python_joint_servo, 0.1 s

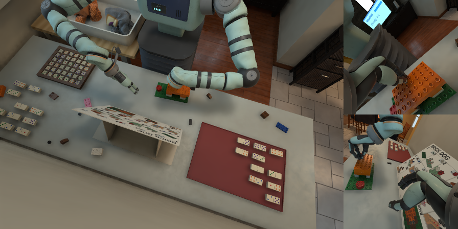R joints 59 57 -61 115 98 -57 26, 404 -68 898, -27 16 -95, 52 85 -1, 46, tips 12 10 104, 18 68 105, 4 69 105. L joints 55 48 -70 118 131 -109 -62, 261 135 825, 0 0 -100, 99 10 0, 0, tips 12 -35 105, 17 -43 106, 4 -41 106. Torso joints 249. Base. Camera 777 199 1597, -39 -6 -92, -30 95 6
right.servo_j([1.025, 0.992, -1.071, 2.006, 1.715, -0.994, 0.448])
right.gripper.move(0.046)
right.move_thumb(0.012, 0.010, 0.104)
right.move_index(0.018, 0.068, 0.105)
right.move_middle(0.004, 0.069, 0.105)
left.servo_j([0.955, 0.837, -1.215, 2.059, 2.293, -1.895, -1.076])
left.gripper.move(0.000)
left.move_thumb(0.012, -0.035, 0.105)
left.move_index(0.017, -0.043, 0.106)
left.move_middle(0.004, -0.041, 0.106)
torso.move(0.249)
base.move(0.000, 0.000, 0.000)

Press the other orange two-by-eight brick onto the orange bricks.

right.move_thumb(0.013, 0.010, 0.104)
left.servo_j([0.949, 0.841, -1.215, 2.059, 2.294, -1.897, -1.086])
left.gripper.move(0.001)
left.move_thumb(0.013, -0.038, 0.104)
left.move_index(0.017, -0.044, 0.106)
left.move_middle(0.004, -0.040, 0.105)
